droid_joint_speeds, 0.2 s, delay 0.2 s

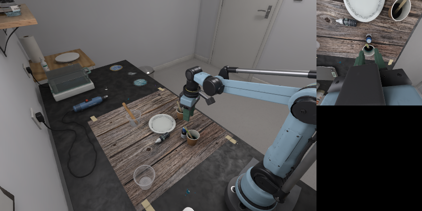R joints 4 5 110 0 90 -23, 355 -28 157, 0 0 -100, 32 -95 0, 30. Camera 6 388 657, 63 -45 -64, -60 -80 -2

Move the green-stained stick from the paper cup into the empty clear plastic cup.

[-0.02, 0.05, 0.07, 0.00, 0.00, 0.02, 0.68]
